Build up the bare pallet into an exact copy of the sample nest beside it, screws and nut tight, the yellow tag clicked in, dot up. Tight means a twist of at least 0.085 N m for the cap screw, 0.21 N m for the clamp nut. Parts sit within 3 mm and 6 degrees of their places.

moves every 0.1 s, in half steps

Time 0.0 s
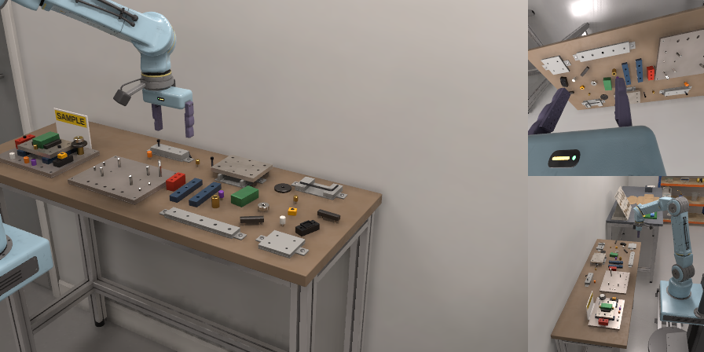C526 R442624566500600500413500550072e370543543

hold
R492506507
R480514519
R464526534
R449536544
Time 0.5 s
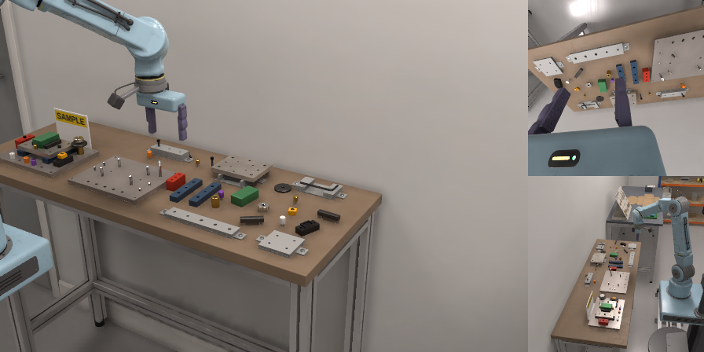C526 R438627570500600500413500550072e368543544

R441540551
R440540554
R440542554
R442542553
R444542554
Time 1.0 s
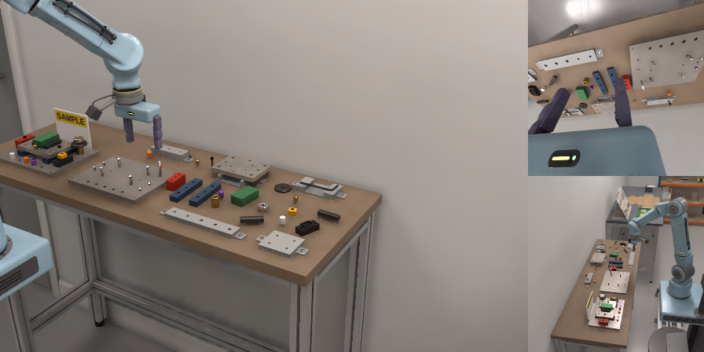C526 R420640586500600500413500550072e365542548

R442542555
R440542554
R440542556
R442542555
R442542553
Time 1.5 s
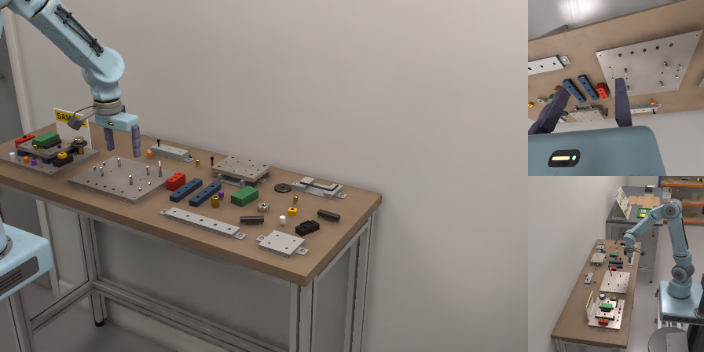C526 R404652601500600500413500550072e366544555

R447536545
R460528535
R477518522
hold
hold
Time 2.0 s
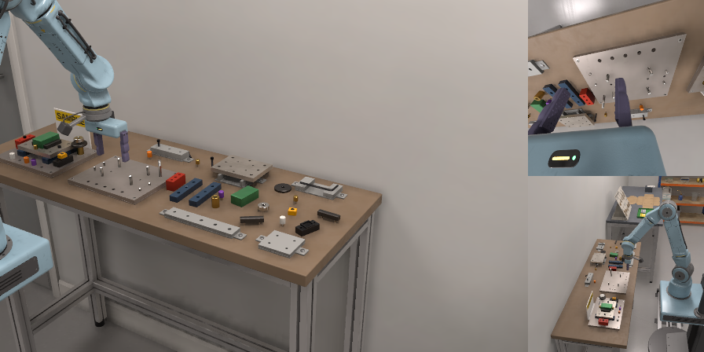C526 R397657607500600500413500550072e367545561

hold
hold
R485498510
R467496520
R448494531
R434494539
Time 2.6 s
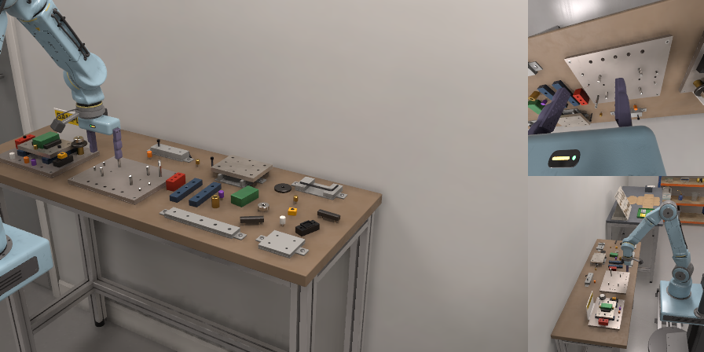C526 R390656611500600500413500550072e364545562

R426494547
R424496547
R425496549
R427496548
R426492547
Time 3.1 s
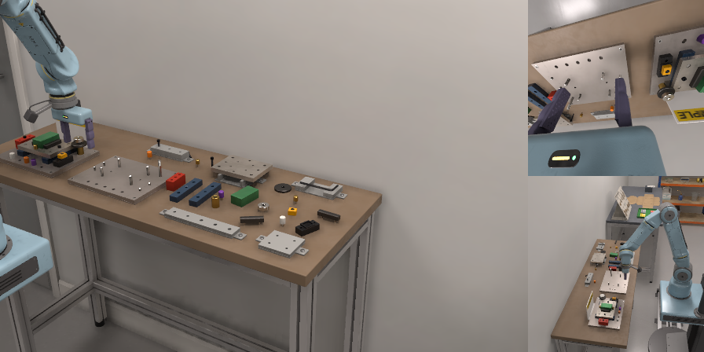C526 R370655624500600500413500550072e358545568

R425490545
R425492545
R425496545e488508529
R426496547
R430496545
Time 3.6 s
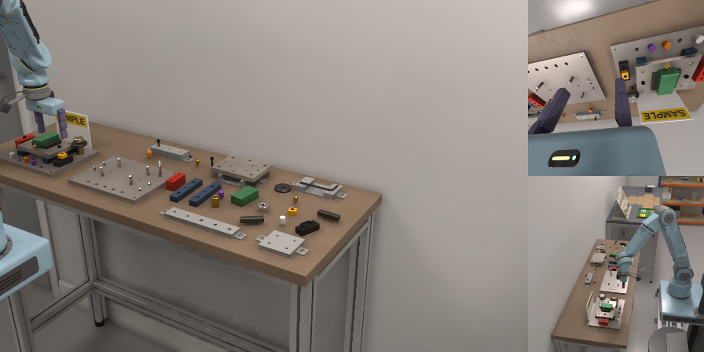C526 R349653636500600500413500550072e353547576

R441498536
R460500524
R481500512
hold
hold
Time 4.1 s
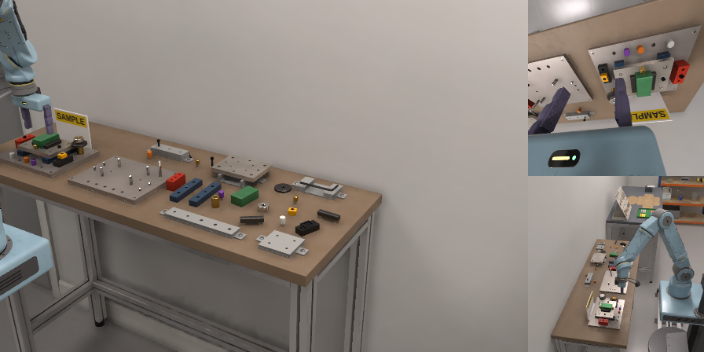C526 R340653642500600500413500550072e350549581

R500500500
hold
R505500496500492500500
R512502493500484500500
R518502491500476500500
R522502489500470500500
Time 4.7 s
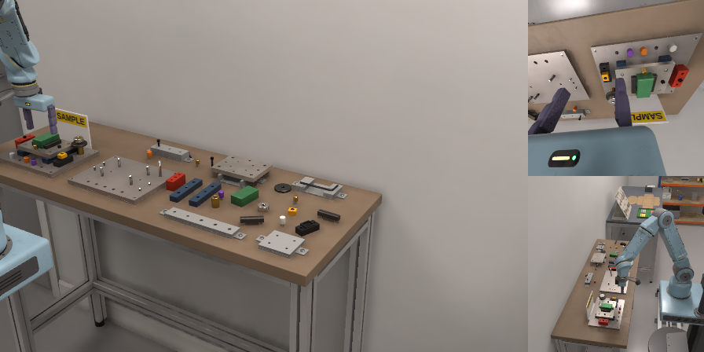C526 R342653641500600500408500540072e352548580

R525502488500468500500
R527504487500468500500
R525504488500466500500
R525504486500466500500
R525502486500468500500
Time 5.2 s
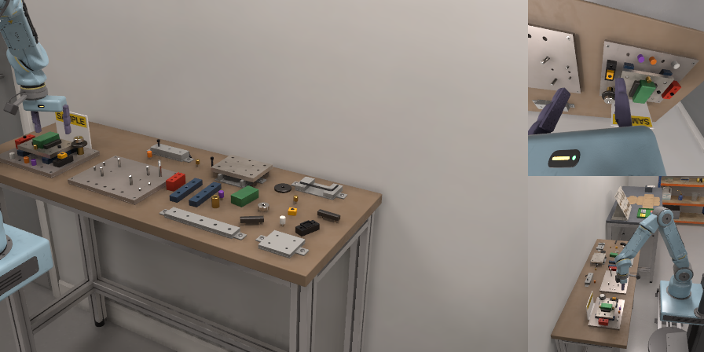C526 R349654637500600500400500510072e356548577

R525502486500468500500
R525504488500466500500
R525506488500468500500
R525506488500468500500
R523508487500466500500
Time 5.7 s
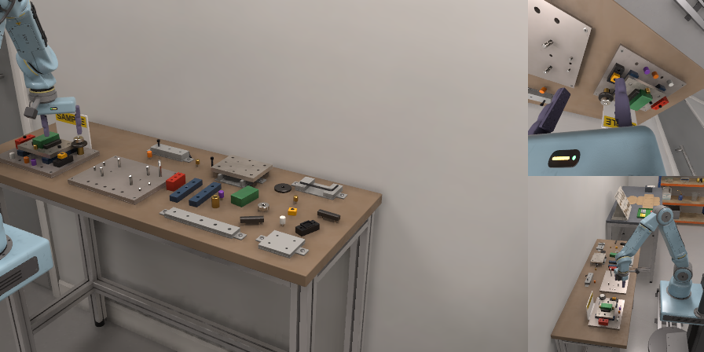C526 R356655634500600500402500479072e360548574

R523510487500466500500
R523512489500468500500
R523514489500468500500
R523514487500468500500
R523514487500468500500
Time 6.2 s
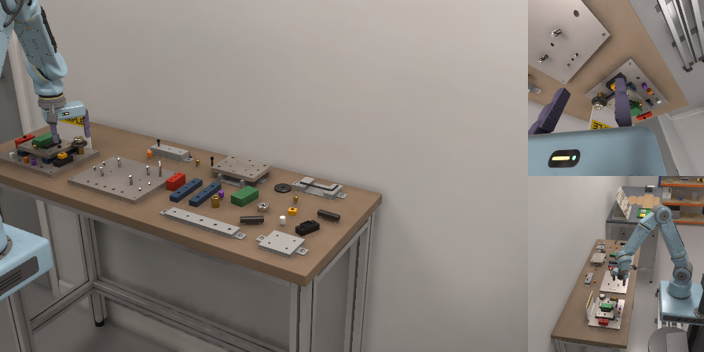C526 R362658630500600500414500449072e365549574

R523514489500468500500
R523516489500468500500
R523514487500468500500e526508494
R518510491500474500500
R512506493502482499500
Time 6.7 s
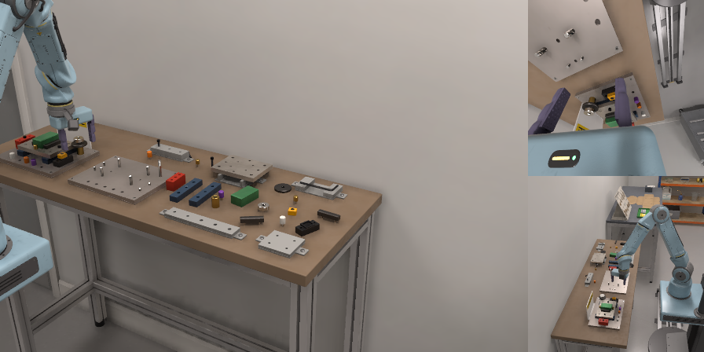C526 R368662627500600500431500428072e371551573

R506504498502490499500
hold
hold
hold
R513500495498508501500
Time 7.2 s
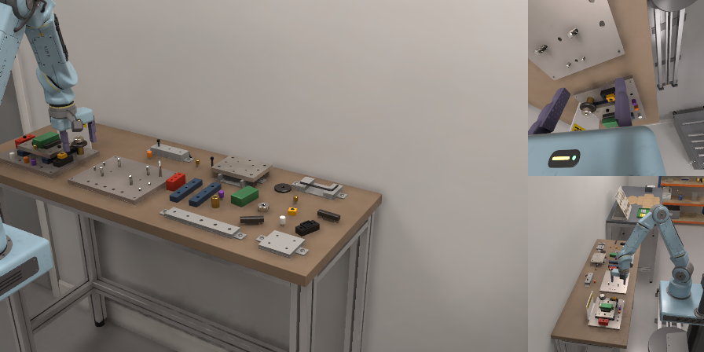C526 R369663627500600501436500423072e372551572

R529500493498516501494
R548500490500524500500
R558502488500530500491
R566502487500532500500
R567502489500532500496
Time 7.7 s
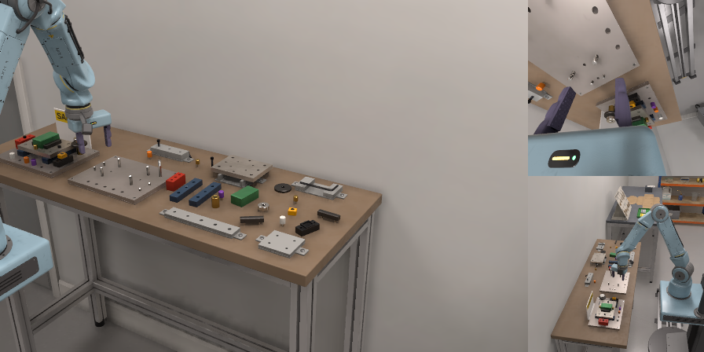C526 R380663624500600500422500438062e376551570

R567502489500534500500
R567502489499534498497
R566504487499532498500
R564506488500532500496
R566506487500534500500
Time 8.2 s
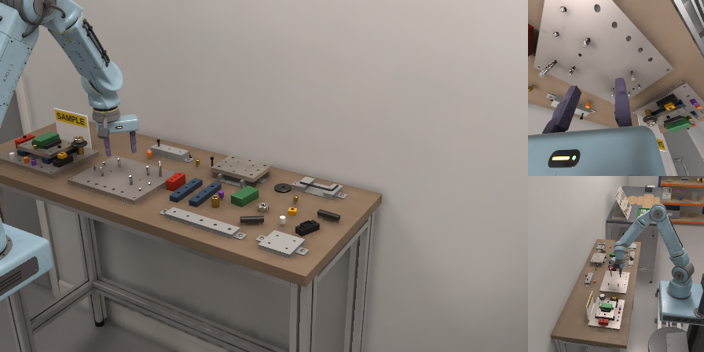C526 R400664621500600500405500468051e382553568

R566504487500532500496
R563502486502532499500
R563502486500534500497
R562502488499532498500
R563504486499532498496
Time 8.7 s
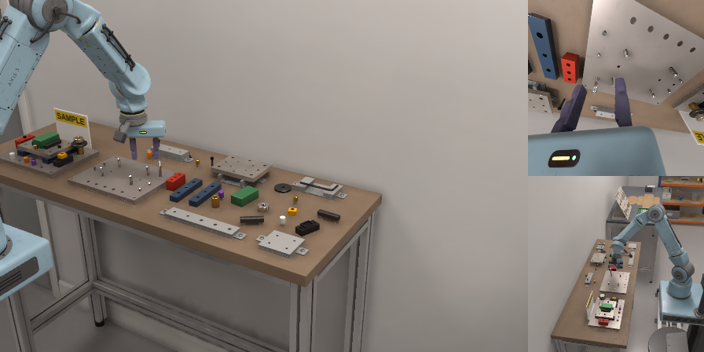C526 R418665617500600500400500499044e388556567

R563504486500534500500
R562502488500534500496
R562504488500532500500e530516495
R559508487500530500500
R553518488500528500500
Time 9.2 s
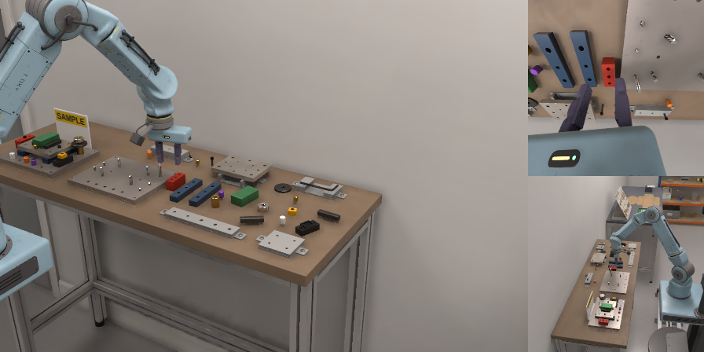C526 R435666614500600500404500530036e396561567

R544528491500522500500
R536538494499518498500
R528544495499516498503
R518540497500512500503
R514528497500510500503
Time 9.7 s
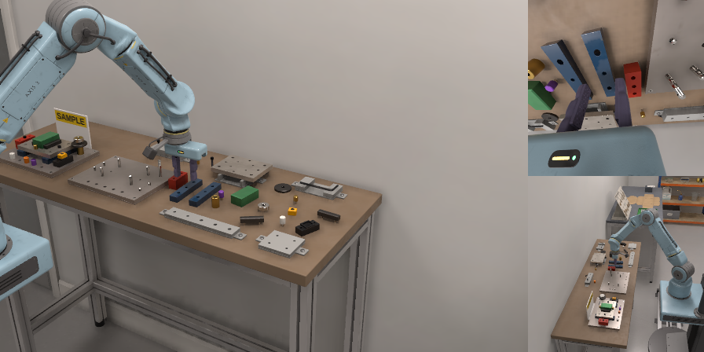C526 R443675612500600500410500545038e403568570

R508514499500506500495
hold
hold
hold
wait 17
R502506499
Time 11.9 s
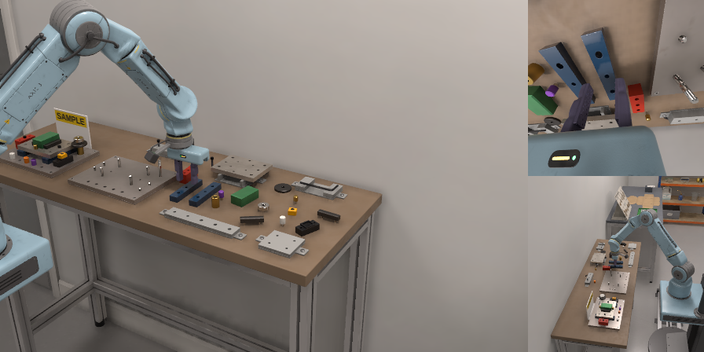C526 R445677612500600500412500548034e404569571

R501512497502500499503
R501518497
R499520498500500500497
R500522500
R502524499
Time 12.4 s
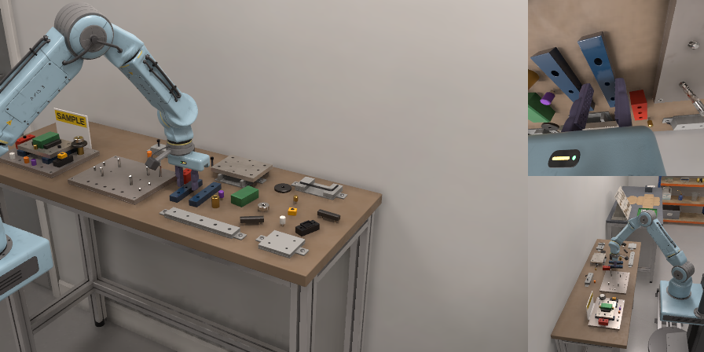C526 R445682612500600500412500548033e406572571

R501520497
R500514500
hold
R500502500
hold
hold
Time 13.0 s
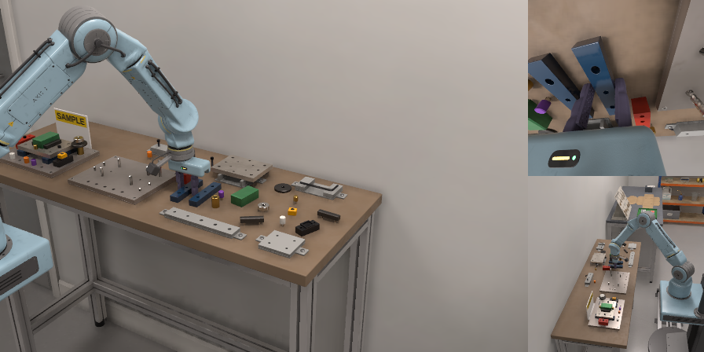C526 R445685611500600500412500548032e407573572

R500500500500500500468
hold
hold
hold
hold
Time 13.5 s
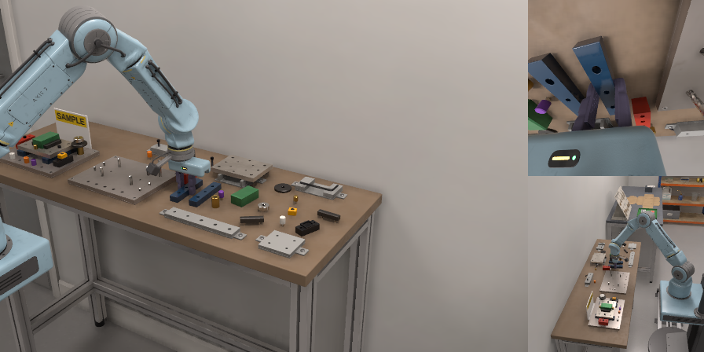C526 R445685611500600500412500548023e407573572

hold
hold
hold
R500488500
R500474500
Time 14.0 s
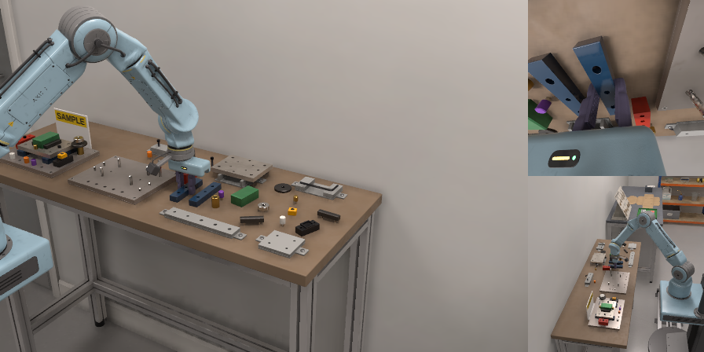C526 R445685611500600500412500548022e407573572

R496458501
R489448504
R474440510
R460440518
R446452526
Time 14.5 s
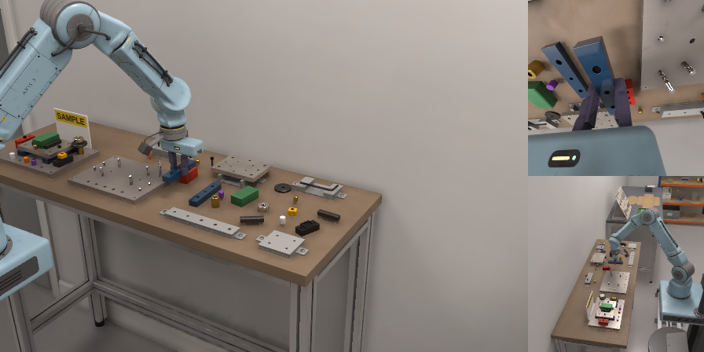C526 R440671614500600500412500548022e399564570

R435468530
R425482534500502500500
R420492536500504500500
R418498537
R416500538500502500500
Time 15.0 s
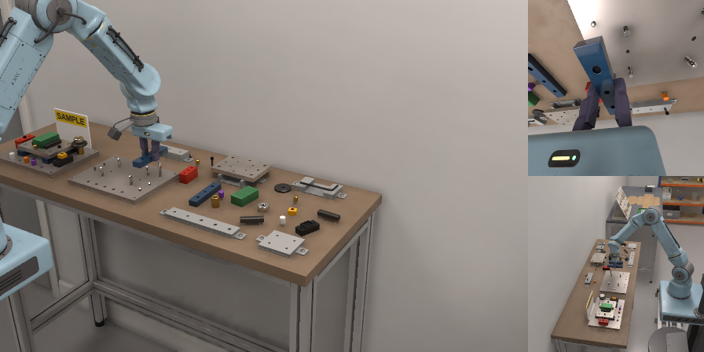C526 R419666623500600500413500549022e386558574

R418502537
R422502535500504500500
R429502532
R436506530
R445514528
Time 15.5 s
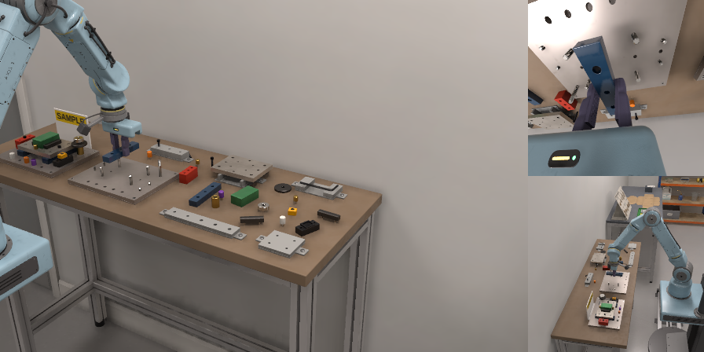C526 R399667632501600500414500551022e376556581

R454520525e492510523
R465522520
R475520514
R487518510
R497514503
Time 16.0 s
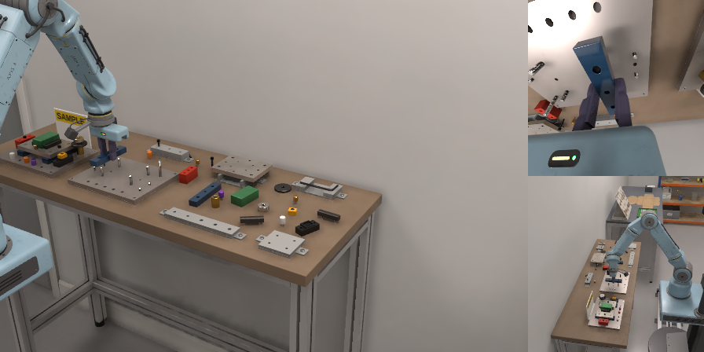C526 R390672637500600500414500551022e375559587

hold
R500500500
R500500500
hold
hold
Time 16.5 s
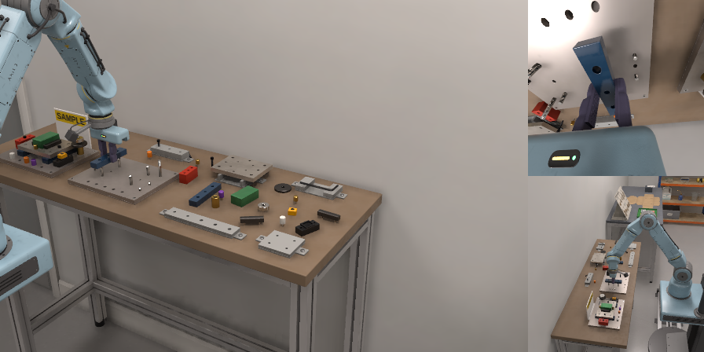C526 R390674637500600500414500551022e375559587

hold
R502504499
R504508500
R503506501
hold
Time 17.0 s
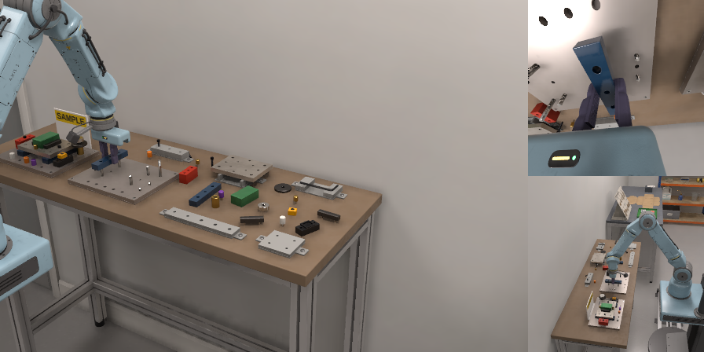C526 R391675637500600500414500551022e376560588

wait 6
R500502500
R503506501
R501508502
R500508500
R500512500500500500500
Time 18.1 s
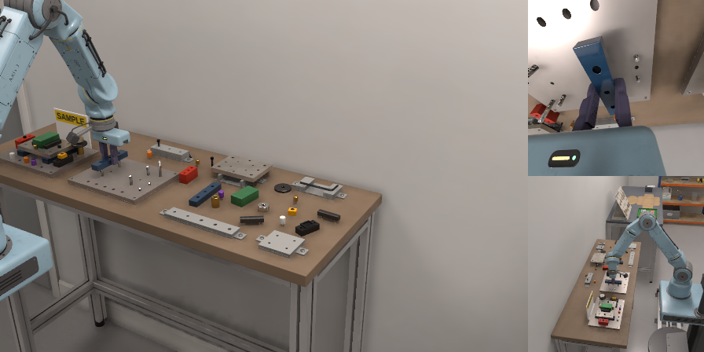C526 R391676637500600500414500551022e376561589

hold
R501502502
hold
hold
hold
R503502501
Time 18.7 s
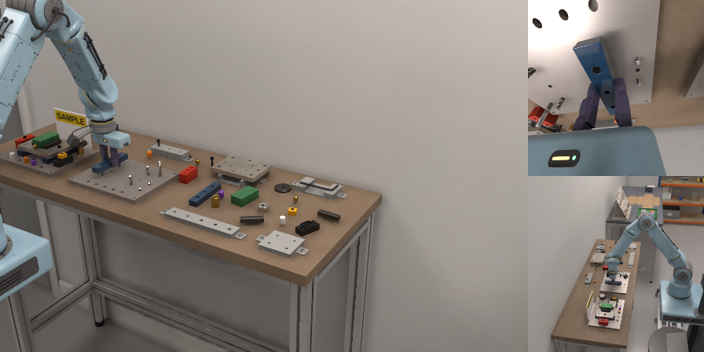C526 R391677637500600500414500552022e377562589

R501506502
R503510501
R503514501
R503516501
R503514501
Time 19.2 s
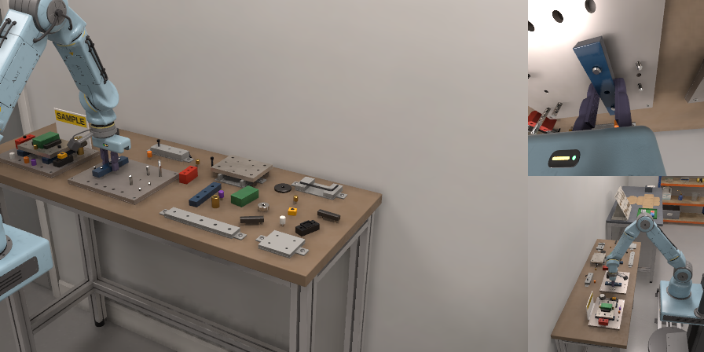C526 R391680637500600500414500552022e377563591

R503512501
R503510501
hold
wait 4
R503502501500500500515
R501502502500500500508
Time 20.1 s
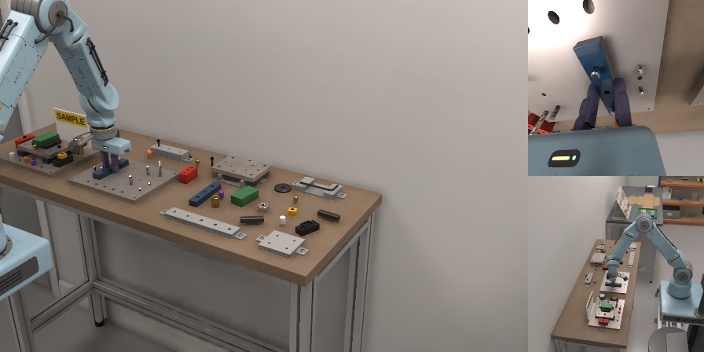C526 R391682637500600500414500552024e378564592

hold
R500500500
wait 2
R498494501
R498484501
R500470500
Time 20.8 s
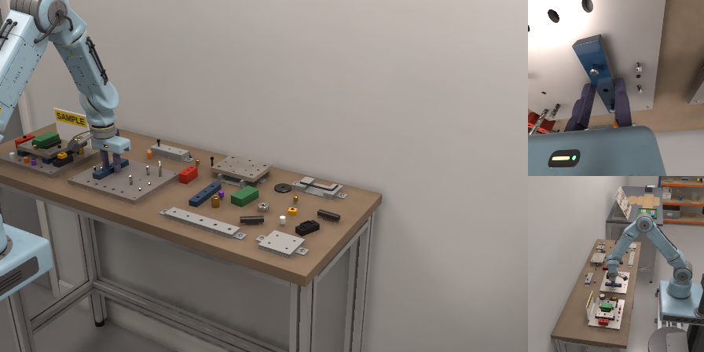C526 R390680637500600500414500552031e377563591

R502460499
R500456500
R498460501
R500476500
hold
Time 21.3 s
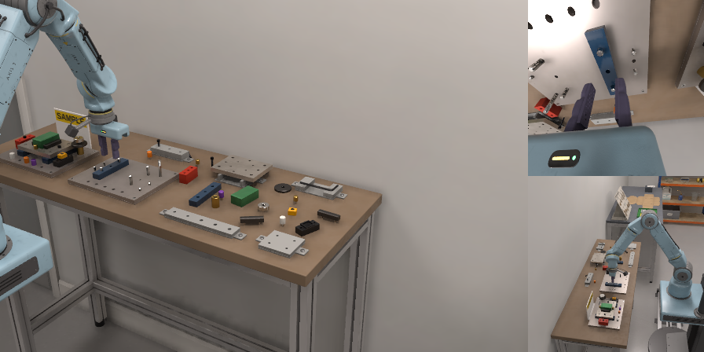C526 R390671637500600500414500552031e374558586

hold
hold
R513496490
R531490481
R553484470
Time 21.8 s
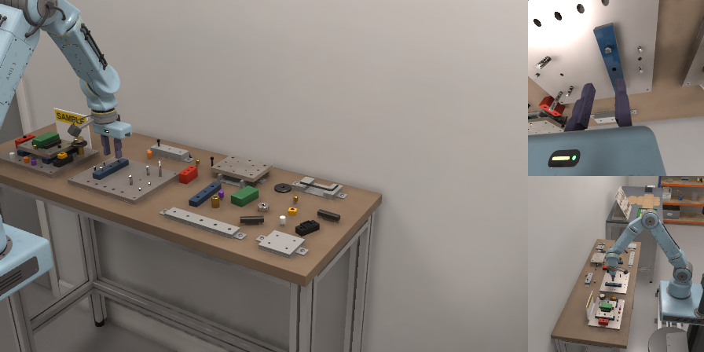C526 R393670636500600500414500552031e376558584

R570482464
R577488461500498500500
R579494460
R579500460500498500500
R577502461
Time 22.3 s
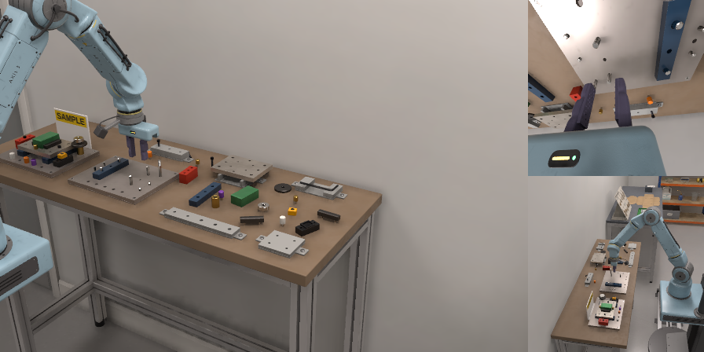C526 R414667625500600500414500550031e384558576

R580500462500498500500
R580498462
R579500460500498500500
R575504462
R570510466499498498500
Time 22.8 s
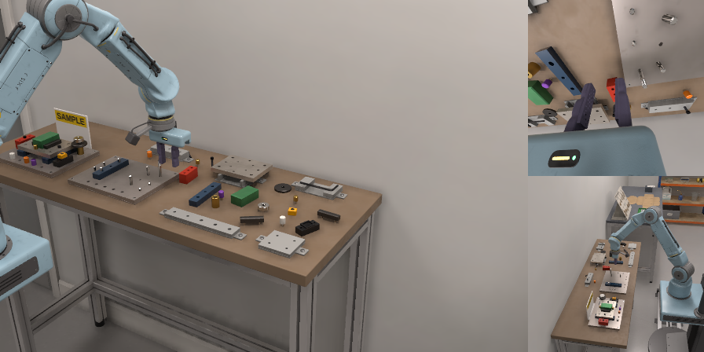C526 R436667615499600500413500549031e395562570

R565512470499498498500
R561518474e543526483
R557524475
R551528477
R545528482
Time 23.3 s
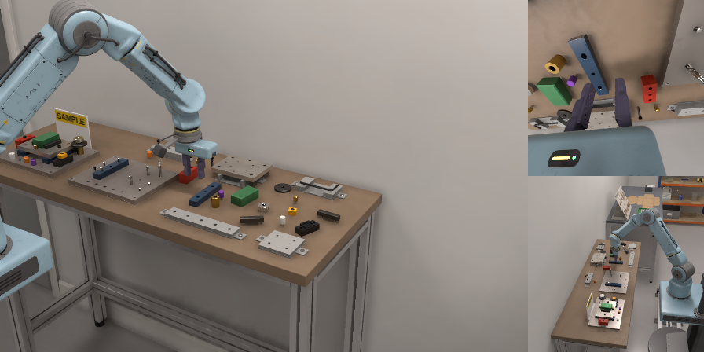C526 R452673607500600500412500548031e405569566

R535528486
R524528490
R511524496
R504518499
R500510500
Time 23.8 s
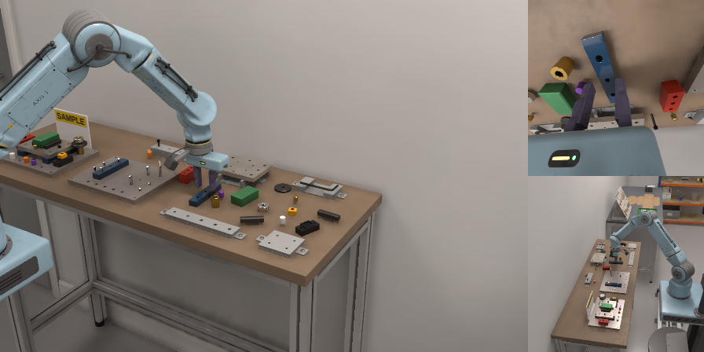C526 R458679605500600500412500548031e411574566

hold
hold
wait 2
R500506500
R501512502
R499518503
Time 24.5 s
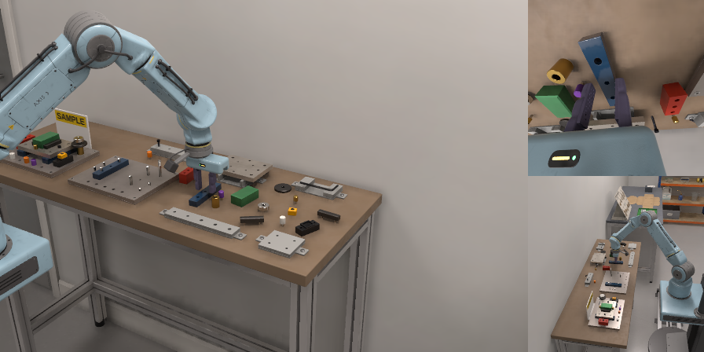C526 R458681606500600500412500548031e411575567

R501522502
R501520502
R503514501500500500503
R502506499500500500503
R502502499500500500503
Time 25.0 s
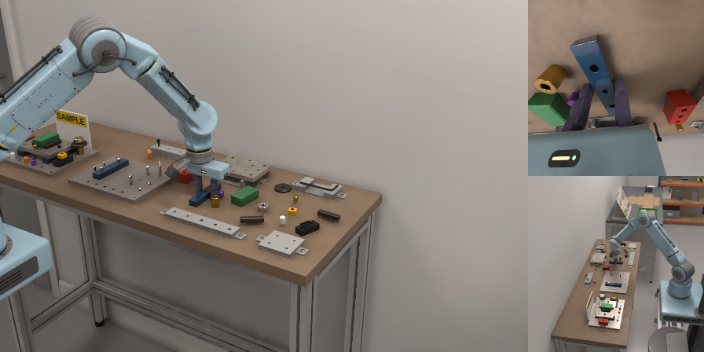C526 R458685606500600500412500548034e413578568

R502500499500500500495
R500500500500500500466
hold
R500500500
hold
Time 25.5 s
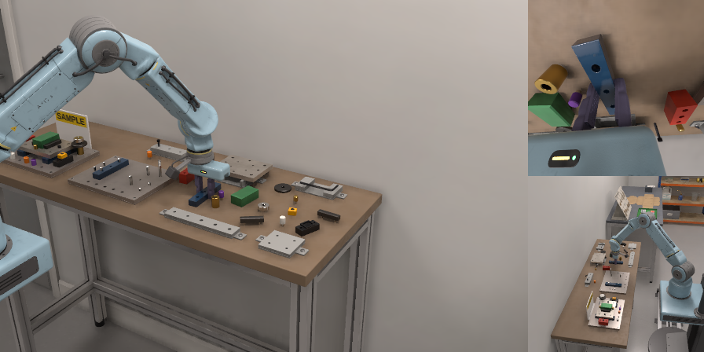C526 R458685606500600500412500548023e413578568

hold
hold
hold
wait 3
R500488500
R500474500
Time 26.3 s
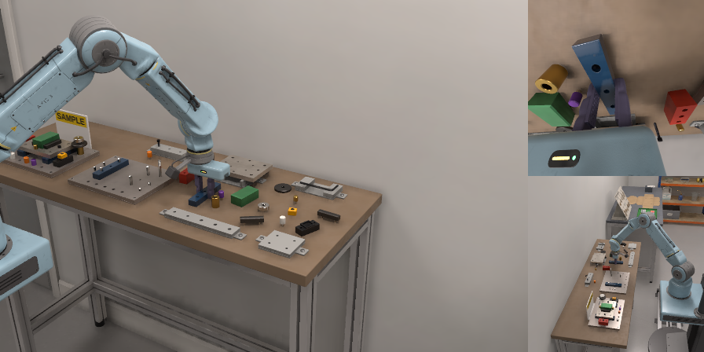C526 R458685606500600500412500548022e413577568

R498456501
R493446503
R477442507
R461442515
R445450524
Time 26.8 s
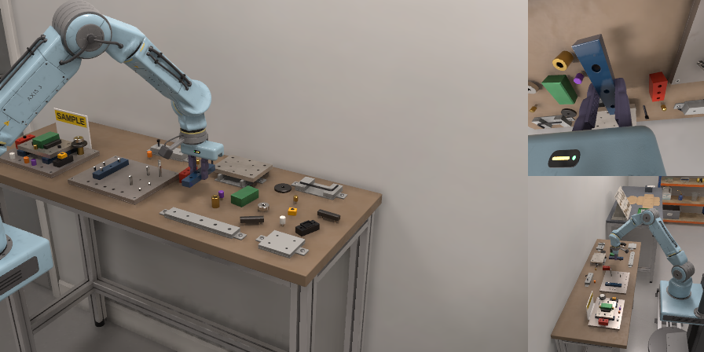C526 R453671607500600500412500548022e405568566

R434464528
R425480532500502500500
R421492534
R420500532500502500500
R420502532501504502500
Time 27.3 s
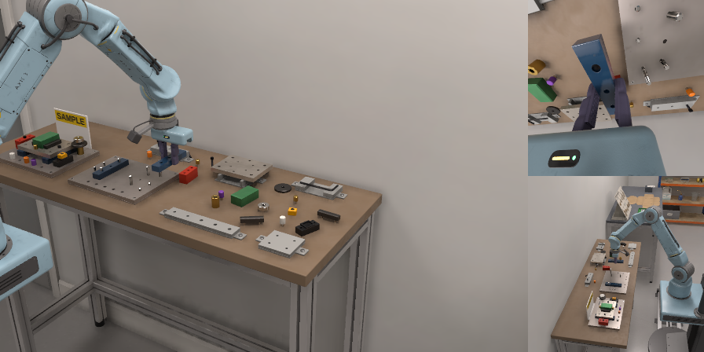C526 R435666615500600500413501549022e393560570

R424502530
R427504529500502500500
R439514524
R454526520
R474530515
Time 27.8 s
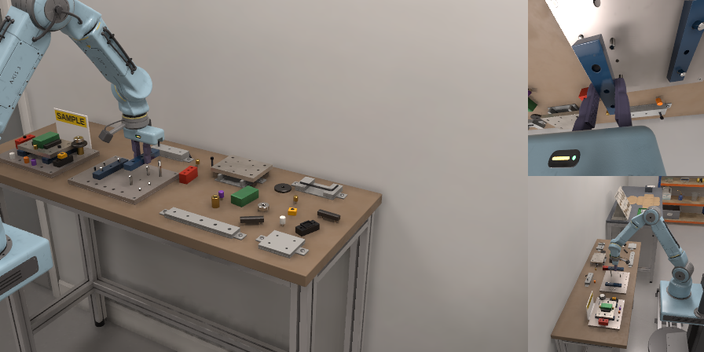C526 R415669623500600500414500551022e386558576

R484528508
R493522503
R498514501
hold
hold
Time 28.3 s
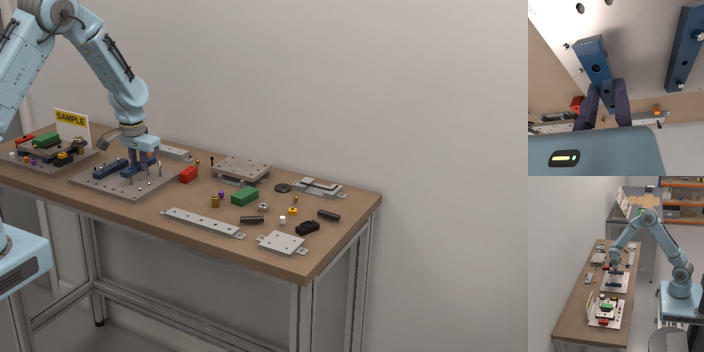C526 R413674624500600500414500551022e387560579

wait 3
R500500500
hold
hold
R500502500
hold
R501504502
R501506502
